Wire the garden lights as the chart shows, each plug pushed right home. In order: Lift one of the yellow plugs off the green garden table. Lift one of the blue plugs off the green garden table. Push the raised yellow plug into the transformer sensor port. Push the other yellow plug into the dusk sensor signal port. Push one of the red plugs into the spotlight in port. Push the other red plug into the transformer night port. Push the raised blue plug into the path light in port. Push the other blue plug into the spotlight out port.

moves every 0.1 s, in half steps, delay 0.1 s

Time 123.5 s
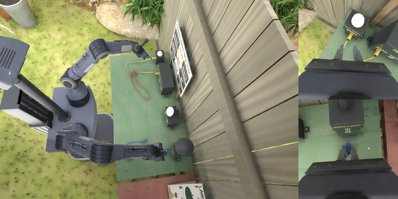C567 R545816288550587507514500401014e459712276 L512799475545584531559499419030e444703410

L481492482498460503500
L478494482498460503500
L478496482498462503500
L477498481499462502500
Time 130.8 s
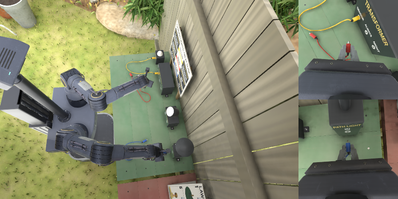C567 R545817288550587507514500401014e459712276 L515804416521586546591500458014e442729345

L523502433500540500500
L523502430500540500500
L523504430498538499500
L523504430498538499500
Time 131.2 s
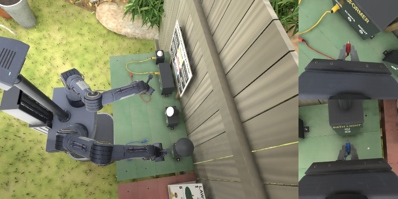C567 R545816288550587507514500401014e459712276 L520805403533587538575501434014e438725344

L526504425498540499500e490488500
L523506423500540500500e493490500
L519510425500540500500e497488505
L515516427498538499500
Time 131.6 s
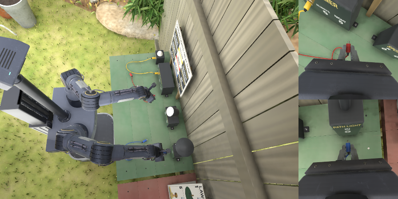C567 R545816288550587507514500401014e459712276 L525807387542587527554501416014e435722344

L514524424498538499500
L517528421500538500500
L522530417499536502500
L528526426499528502500
